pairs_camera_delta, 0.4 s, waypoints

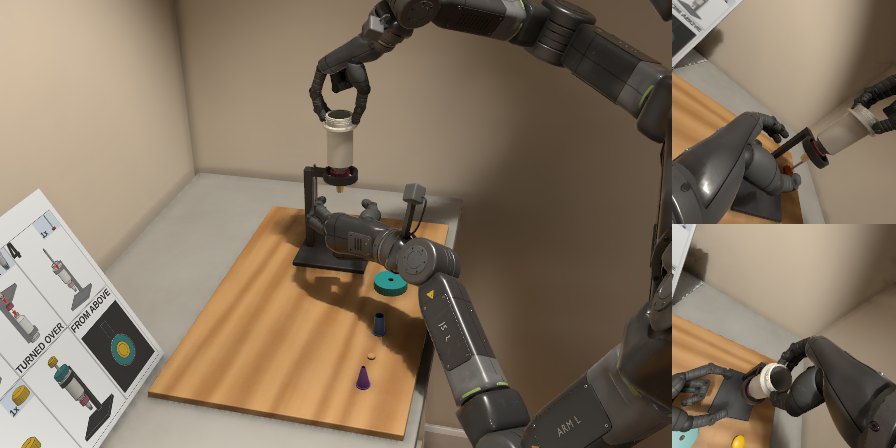R 7 -180 1167, -1 87 50, -91 -21 35, 37, tips 15 20 124, 24 73 125, 6 71 125, -10 43 56, -22 42 51. L 14 -31 1181, -7 -41 91, 100 -5 6, 58, tips 15 -11 124, 24 -83 125, 6 -83 125, -10 -40 66, -21 -39 60. Base. Camera 700, -1 -87 -49

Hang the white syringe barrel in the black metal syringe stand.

R: position x=+1 y=+9 z=+5 rotation rx=-0.1 ry=+0.0 rz=+0.0 grip=-15 thumb thumb_x=+3 thumb_y=+31 thumb_z=-10 index index_x=-2 index_y=-16 index_z=-4 middle middle_x=-1 middle_y=-14 middle_z=-5 ring ring_x=+0 ring_y=-1 ring_z=+0 little little_x=+0 little_y=+0 little_z=+0 | L: position x=+0 y=+0 z=+0 grip=-1 thumb thumb_x=+0 thumb_y=+0 thumb_z=+0 index index_x=+0 index_y=+0 index_z=+0 middle middle_x=+0 middle_y=+0 middle_z=+0 ring ring_x=+0 ring_y=+0 ring_z=+1 little little_x=+0 little_y=+0 little_z=+0 | base forward=+0 left=+0 turn_left=+0.0
